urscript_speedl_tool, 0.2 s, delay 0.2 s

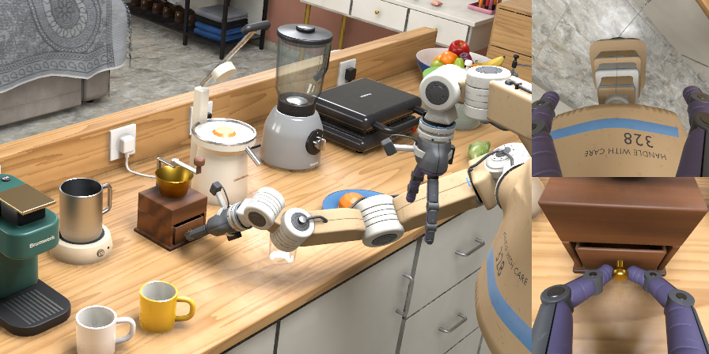R -63 975 1713, -60 60 53, 66 0 75, 12, tips 0 -15 146, 0 14 146. L 337 700 1360, 0 100 0, -6 0 100, 126, tips 0 75 146, 0 -74 147. Camera 1009, 4 43 90, 100 -10 0

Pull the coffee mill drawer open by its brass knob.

speedl(in_tool([-0.056, -0.003, -0.075, 0.00, 0.00, 0.00]), a=5) # right
rq_move(255) # right
set_thumb([0.000, 0.000, 0.000]) # right
set_index([0.000, 0.000, 0.000]) # right
speedl(in_tool([0.000, 0.000, 0.000, 0.00, 0.00, 0.00]), a=5) # left
rq_move(0) # left
set_thumb([0.000, 0.000, 0.000]) # left
set_index([0.000, 0.000, 0.000]) # left
